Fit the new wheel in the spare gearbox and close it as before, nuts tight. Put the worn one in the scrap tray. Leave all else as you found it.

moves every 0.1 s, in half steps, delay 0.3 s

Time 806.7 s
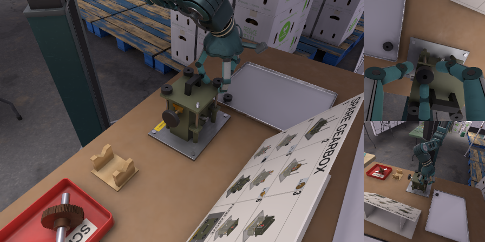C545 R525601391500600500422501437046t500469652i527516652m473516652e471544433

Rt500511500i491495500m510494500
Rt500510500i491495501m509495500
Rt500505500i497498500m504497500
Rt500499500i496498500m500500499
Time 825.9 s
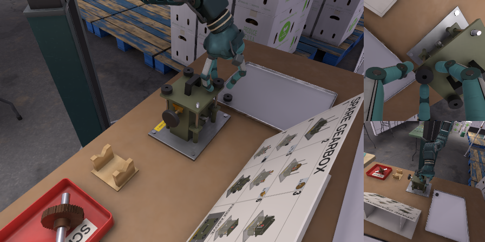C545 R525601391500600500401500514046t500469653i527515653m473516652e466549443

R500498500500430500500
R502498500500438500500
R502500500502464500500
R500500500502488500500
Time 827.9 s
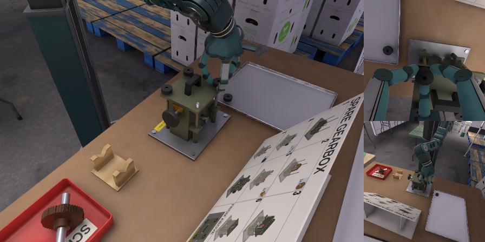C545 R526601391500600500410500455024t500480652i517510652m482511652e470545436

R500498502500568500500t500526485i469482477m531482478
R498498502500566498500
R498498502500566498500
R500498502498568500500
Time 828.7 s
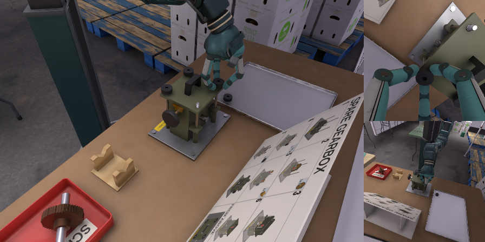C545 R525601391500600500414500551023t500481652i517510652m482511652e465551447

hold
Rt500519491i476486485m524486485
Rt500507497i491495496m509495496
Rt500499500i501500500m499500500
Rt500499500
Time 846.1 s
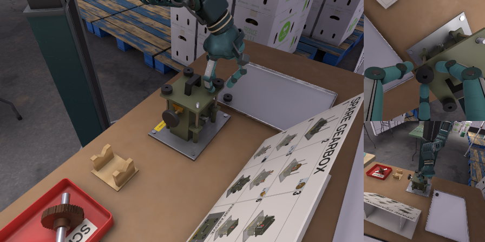C545 R525601392500600500400500499046t500469652i527516652m473515652e466548442

R500500500502438500500
R500500498502462500500
hold
R500500500
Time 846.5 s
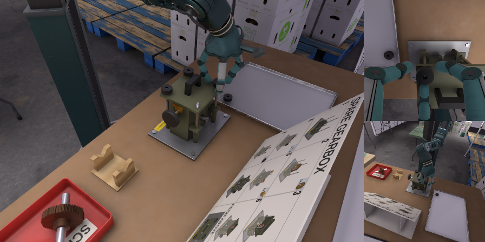C545 R525601392500600499416500446046t500469652i527516652m473515652e471544434

hold
Rt500502500i498499500m502499500
Rt500508500i493496500m507496500
Rt500511500i490494500m510494500
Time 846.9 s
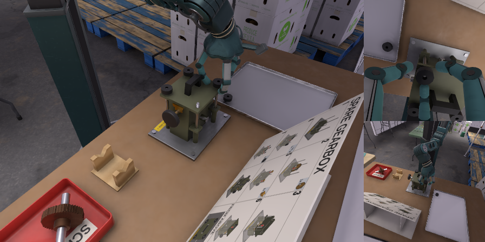C545 R526601391500600500422500438046t500469652i527516652m473515652e472544433

Rt500510500i490494500m509495500
Rt500506498i492495497m508495497
Rt500513493i482490489m518489489
Rt500516491i478487486m523487486
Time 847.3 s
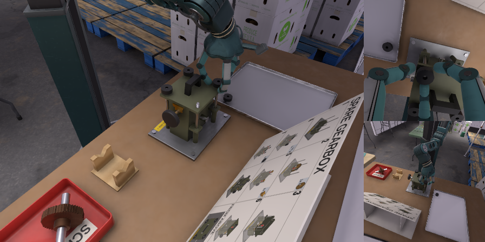C545 R526601391500600500422500438030t500477652i520512652m480512653e472544433

Ri479488487m521488487
R500496500500504500500
R500496500500528500500
R500498500498554500500
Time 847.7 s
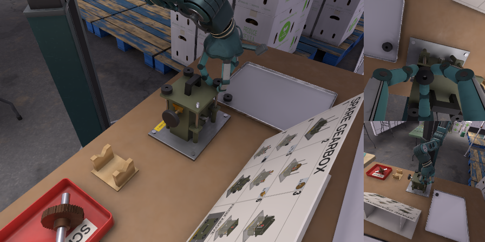C545 R526602391500600500422500438025t500480651i518511651m482511652e472544433

R500496500498564500500
R500496500500566498500
R500498500500566498500t500516492i478487486m522487486
R500496500498566500500t500514493i480488488m521488488
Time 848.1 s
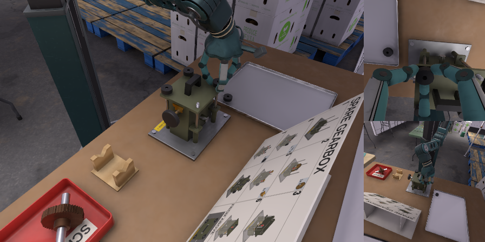C545 R526602391499600500408499461025t500480651i518511651m482510652e469547438

R498496500498568500500
R498496500500568500500
R498496500500566500500
R498496500498560500500
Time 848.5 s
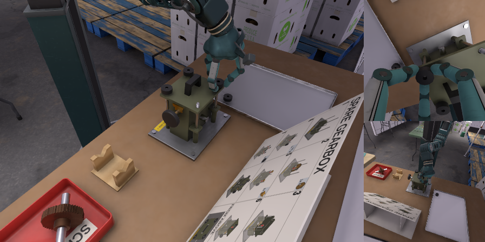C545 R526602391500600500401500511025t500480651i518511651m482510652e465550444

R498496500498538498500
Rt500516492i478487487m522487487
R498496500500502500500t500514493i480488488m520488488
Rt500516492i478487487m522487487
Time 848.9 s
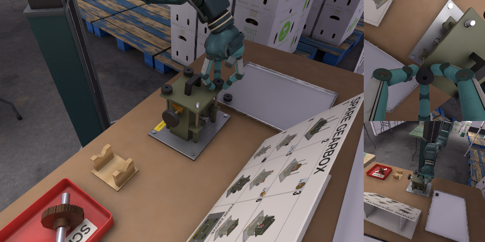C545 R526602391500600500416500554025t500480651i518511651m482510652e464551448

Rt500513494i482489490m518490490
Rt500504498i494496497m507496497
Rt500499500i501500500m499500500
R500496502t500499500
Rt500498500i501501500m499501500
Rt500498500i502501500m499501500
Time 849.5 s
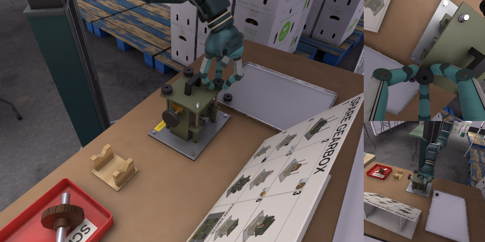C545 R526602391500600500418500557026t500479651i519511652m481511652e464551448

Rt500494500i505503500m495503500
Rt500493500i506503500m494504500
Rt500494501
Rt500496501
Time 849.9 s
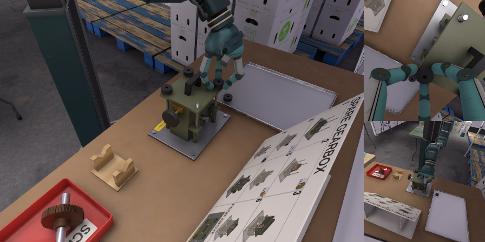C545 R526601391500600500418501557031t500477651i521512652m479512652e465551448

R498502500500498500500i502501500
R498502500500486500500
R500502500500470500500
R500500500500448500500
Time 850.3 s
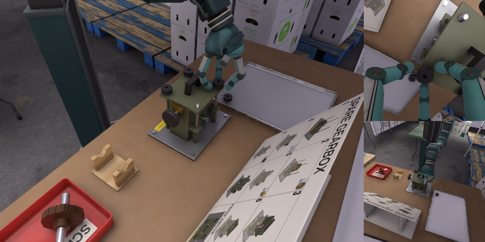C545 R526601391500600500417501556044t500470652i526515652m474515652e464551448

R498500500500430502500
R498500500500422500500
R500498498502420500500
R500498498500422500500
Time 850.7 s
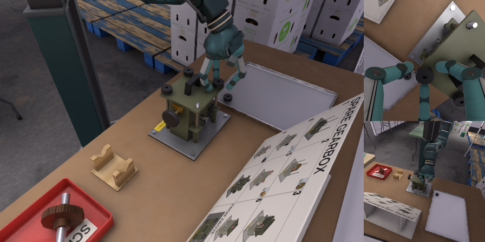C545 R525601392500600500404500529045t500469652i527516652m473515652e465550445

R500498498500424500500
R500500500500430500500
R502498500500438500500
R502498500502462500500
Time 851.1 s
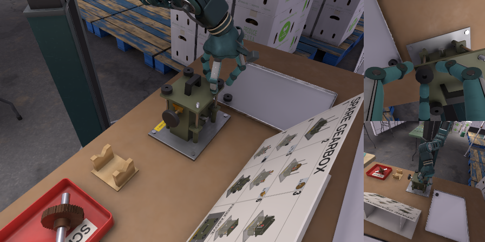C545 R525601391500600499405500470045t500469652i527516652m473515652e468547438

hold
hold
R498500500t500503500i498499500m502499500
Rt500508500i493496500m507496500
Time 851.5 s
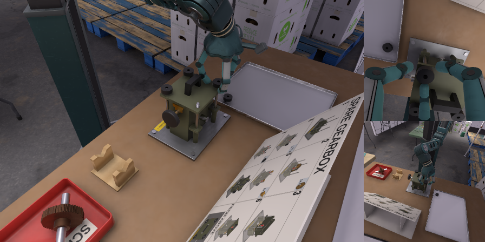C545 R526601392500600500422500437045t500469652i527516652m473515652e472544433

Rt500512500i490494500m510494500
Rt500505500i490495500m509495500
Rt500505500i496498500m504498500
Rt500506497i494497497m505497497
